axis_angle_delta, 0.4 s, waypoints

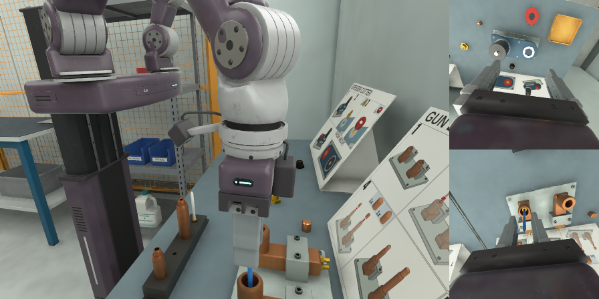R 472 -434 142, -4 1 -100, 0 100 1, 30. L 412 209 282, 1 0 -100, 0 100 0, 94. Base. Camera 516 -682 350, -25 91 -32, 97 25 -5

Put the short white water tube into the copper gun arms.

right position: 0.0 0.0 0.5; rotation: -0.68 -0.72 -0.10 0.1; gripper: 3.2
left position: 0.0 0.0 0.0
base: 0.0 0.0 0.0
